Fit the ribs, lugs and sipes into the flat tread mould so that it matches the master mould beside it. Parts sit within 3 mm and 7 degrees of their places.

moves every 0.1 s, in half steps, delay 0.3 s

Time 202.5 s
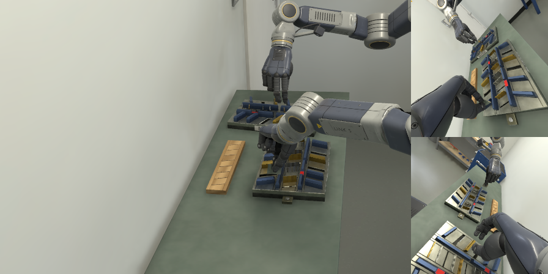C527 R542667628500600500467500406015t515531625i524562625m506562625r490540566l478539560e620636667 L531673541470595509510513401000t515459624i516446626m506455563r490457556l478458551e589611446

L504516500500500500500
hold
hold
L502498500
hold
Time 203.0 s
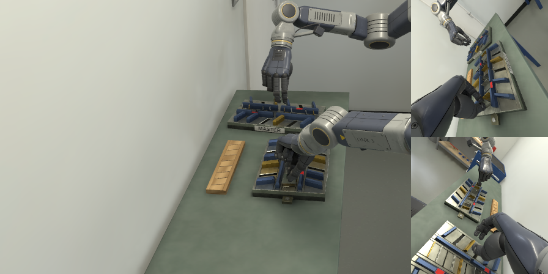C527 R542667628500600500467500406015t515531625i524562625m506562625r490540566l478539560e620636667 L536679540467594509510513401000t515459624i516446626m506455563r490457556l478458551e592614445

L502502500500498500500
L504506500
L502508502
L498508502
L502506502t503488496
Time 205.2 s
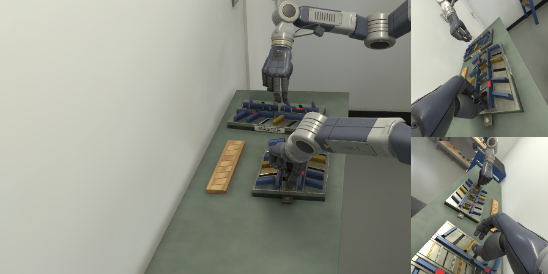C527 R542667628500600500467500406015t515531625i524562625m506562625r490540566l478539560e620636667 L535683540486598510514512402000t515459624i517444626m506455563r490457556l478458551e587616448

Lt501508501i500498500m500501504r500501503l500501503
L502498498t501508501m500501508r500502506l501502506
L502480500t501508502
L504456498t500511501i499495500m500499504l500500503
L507436485t500510500i499490500m500500502r500500502l500500502e511468485
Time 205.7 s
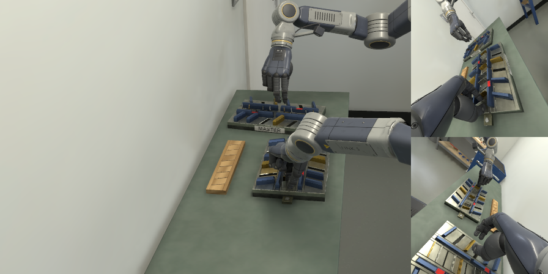C527 R542667629500600500467500406015t515531625i524562625m506562625r490540566l478539560e620636667 L535683540486598510514512402000t515463623i516441625m506456567r490459559l478460554e587616448

L509430469t499506500m500500502r500500502l500500502e524464477
L511432453t500502500r500500502e539466472
L514440444m500500502r500500502e548474473
L513456454r500500502e540484480
L509472469e523488490
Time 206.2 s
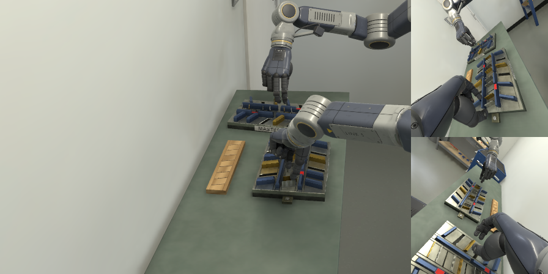C527 R542667628500600500467500406015t515531625i524562625m506562625r490540566l478539560e620636667 L536669535485598510514512402017t515476625i515432626m507457573r490460564l478461559e593608443

L505486485e508496497
hold
hold
hold
hold
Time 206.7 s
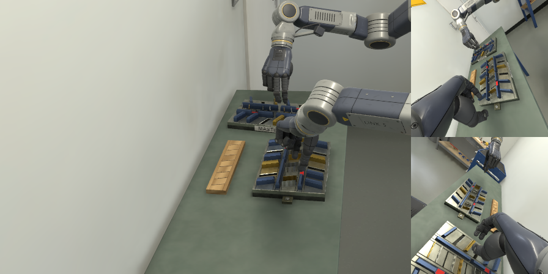C527 R542667628500600500467500406015t515531625i524562625m506562625r490540566l478539560e620636667 L538661526485598510514512402017t515476625i515431626m507457574r490460566l478461559e600606440

hold
L502498502
hold
L504498502
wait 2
L502500500
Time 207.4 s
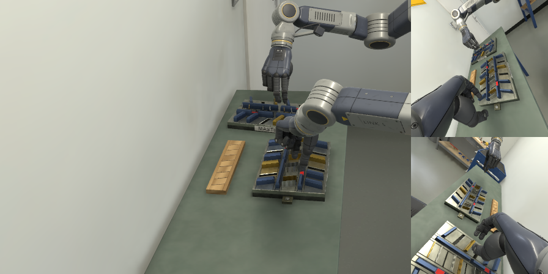C527 R542667628500600500467500406015t515531625i524562625m506562625r490540566l478539560e620636667 L538661526486598510514512402017t515476625i515431626m507457574r490460566l478461559e600605440

hold
hold
hold
hold
hold
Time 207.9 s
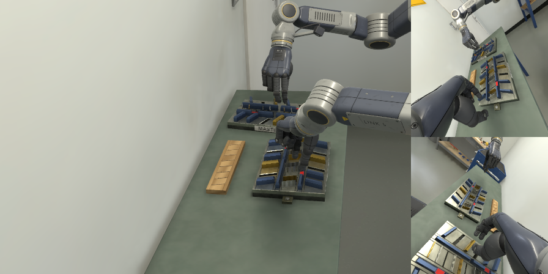C527 R542667628500600500467500406015t515531625i524562625m506562625r490540566l478539560e620636667 L538661526485598510514512402017t515476625i515431626m507457574r490460566l478461559e600606440

hold
hold
hold
hold
hold
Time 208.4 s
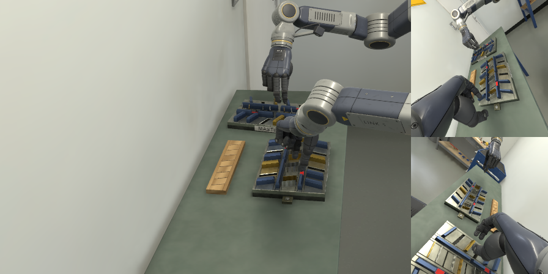C527 R542667628500600500467500406015t515531625i524562625m506562625r490540566l478539560e620636667 L538661526486598510514512402017t515476625i515431626m507457574r490460566l478461559e600606440

done
